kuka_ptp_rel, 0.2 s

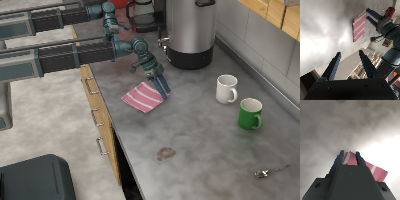R joints 6 117 117 -15 -67 36, 768 -298 25, 36 -28 -89, -62 -79 0, 38. L joints -2 106 100 56 -96 -161, 622 -48 103, -14 -82 -56, 30 -58 76, 59. Torso joints 628. Camera 351 -1346 890, 24 74 -62, 94 -34 -4

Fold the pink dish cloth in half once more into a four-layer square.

R: PTP_REL {A1 0.36, A2 2.0, A3 2.0, A4 1.14, A5 -1.14, A6 -0.73}
